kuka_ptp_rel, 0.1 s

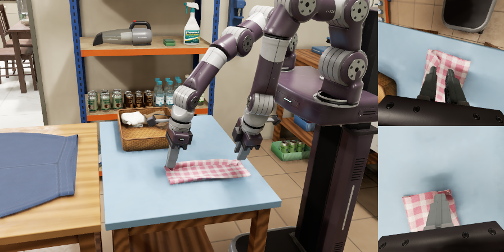R joints -32 57 41 31 -9 42 -142, 546 83 830, 20 0 -98, 0 -100 0, 0. L joints 6 11 62 100 71 26 -75, 326 125 867, 2 -41 -91, 0 91 -41, 20. Torso joints 741. Base. Camera 756 1064 1398, -24 -89 -40, -97 25 3

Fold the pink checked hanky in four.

R: PTP_REL {A1 0.06, A2 -1.12, A3 0.26, A4 0.59, A5 0.06, A6 0.25, A7 -0.13}
R: GRIP(10.0)
